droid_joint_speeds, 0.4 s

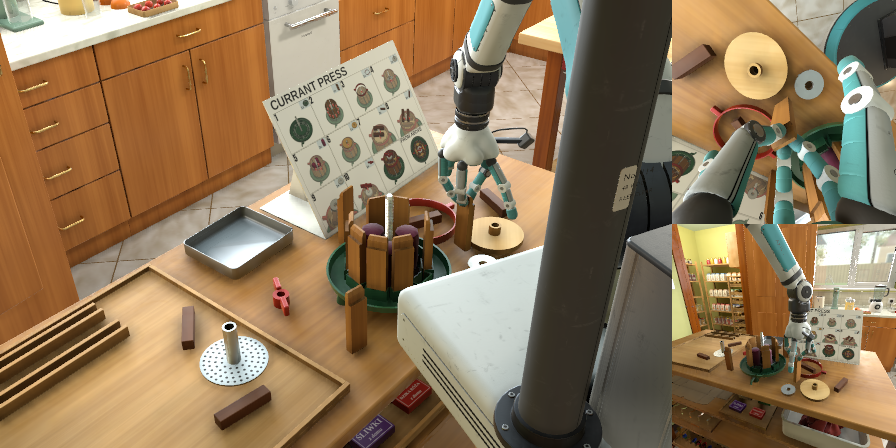R joints 17 45 98 0 37 -114, 590 -157 128, 0 0 -100, -13 99 0, 5, tips 0 -10 146, 93 -30 143, 6 9 146, -6 9 146, -92 -30 144. Torso joints 830. Base. Camera -372 504 847, 77 -32 -56, -40 -92 -3

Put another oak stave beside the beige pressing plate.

[0.00, 0.05, -0.01, 0.00, -0.04, 0.00, 0.95, 0.000, -0.038, 0.021, 0.005, -0.003, -0.001, 0.018, 0.029, 0.019, -0.018, 0.029, 0.018, -0.003, 0.000, 0.000, 0.000, 0.000, 0.000, 0.000]
